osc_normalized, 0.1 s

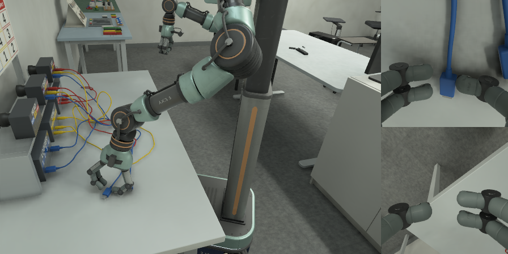R 350 -271 168, 8 1 -100, 14 99 2, 24, tips 0 -21 129, 12 20 130, -12 20 131. L 290 542 6, 25 24 -94, -97 6 -24, 22, tips 0 20 130, 12 -19 130, -12 -19 130. Base. Camera -32 1042 580, 15 -83 -53, -98 -20 5

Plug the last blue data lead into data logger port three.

[0.000, 0.000, 0.000, 0.000, 0.000, 0.000, 0.62, 0.000, 0.000, 0.000, 0.000, 0.000, 0.000, 0.000, 0.000, 0.000, -0.005, 0.001, -0.006, 0.000, 0.000, 0.000, 0.65, 0.000, 0.000, 0.000, 0.000, 0.000, 0.000, 0.000, 0.000, 0.000, 0.000, 0.000, 0.000]
